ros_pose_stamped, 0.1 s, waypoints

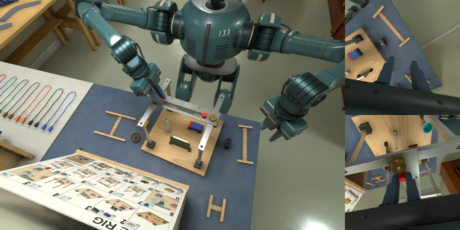R 424 -96 260, 5 46 -89, -100 10 0, 15. L 450 278 262, 0 0 -100, 73 69 0, 33. Base. Camera 775 105 805, -47 -22 -86, -32 94 -6
right_pose: {position: {x: 0.4238, y: -0.0957, z: 0.2601}, orientation: {x: -0.653, y: 0.719, z: 0.158, w: 0.177}}
right_gripper: {position: 0.0147}
left_pose: {position: {x: 0.4500, y: 0.2783, z: 0.2618}, orientation: {x: 0.395, y: 0.919, z: 0.001, w: 0.002}}
left_gripper: {position: 0.0328}
base: {forward: 0.0000, left: 0.0000, turn_left: 0.000}

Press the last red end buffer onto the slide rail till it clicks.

right_pose: {position: {x: 0.4238, y: -0.0957, z: 0.2581}, orientation: {x: -0.648, y: 0.721, z: 0.162, w: 0.182}}
right_gripper: {position: 0.0005}
left_pose: {position: {x: 0.4497, y: 0.2773, z: 0.2614}, orientation: {x: 0.392, y: 0.920, z: 0.002, w: 0.000}}
base: {forward: 0.0000, left: 0.0003, turn_left: 0.000}
